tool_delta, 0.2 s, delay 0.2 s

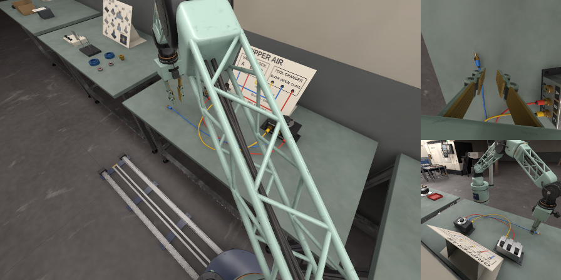R -193 663 760, 0 100 0, 83 0 56, 34. Base. Camera 730, 0 82 58, 100 0 0

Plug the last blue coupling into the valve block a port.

R519456509500501464500 B500500500
